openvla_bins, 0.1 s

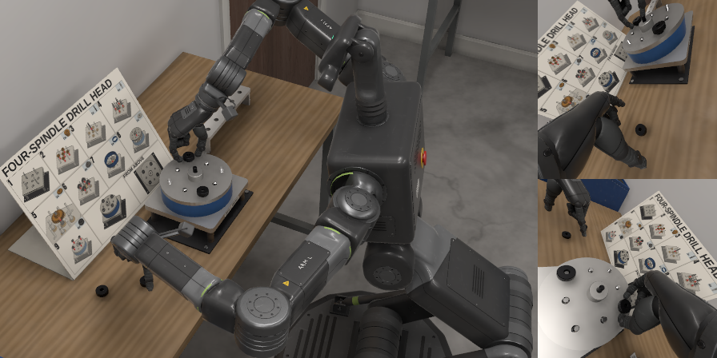R -190 -57 1902, 1 73 68, -96 20 -21, 18, tips 12 24 124, 18 69 126, 7 45 69, -10 42 62, -22 41 56. L -269 186 1736, 1 73 69, 32 65 -69, 72, tips 15 12 123, 15 -106 124, 6 -44 74, -10 -40 66, -21 -39 60. Camera 1391, 0 -73 -68

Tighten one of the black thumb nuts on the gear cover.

128 128 128 128 128 128 23 125 131 128 131 126 128 128 128 128 128 128 128 128 128 128 128 128 128 128 128 128 191 128 128 128 128 128 128 128 128 128 128 128 128 128 128 128
